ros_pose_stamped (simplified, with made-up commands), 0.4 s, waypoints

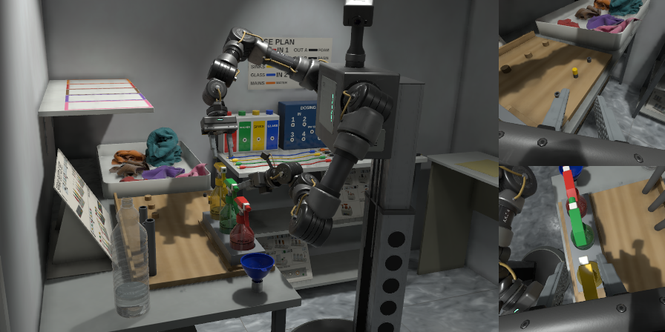R 485 104 283, -13 49 -86, 97 26 0, 42. L 403 -51 117, 67 -59 -44, -73 -62 -28, 36. Base. Camera 511 1618 695, -7 -96 -29, -100 7 2
right_pose: {position: {x: 0.4852, y: 0.1035, z: 0.2832}, orientation: {x: -0.587, y: -0.766, z: -0.160, w: 0.208}}
right_gripper: {position: 0.0421}
left_pose: {position: {x: 0.4032, y: -0.0513, z: 0.1168}, orientation: {x: 0.738, y: -0.421, z: 0.516, w: 0.105}}
left_gripper: {position: 0.0364}
base: {forward: 0.0000, left: 0.0000, turn_left: 0.000}

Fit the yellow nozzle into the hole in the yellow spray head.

right_pose: {position: {x: 0.4878, y: 0.0937, z: 0.2802}, orientation: {x: -0.587, y: -0.767, z: -0.159, w: 0.206}}
left_pose: {position: {x: 0.4473, y: -0.0822, z: 0.1058}, orientation: {x: 0.830, y: -0.329, z: 0.439, w: 0.103}}
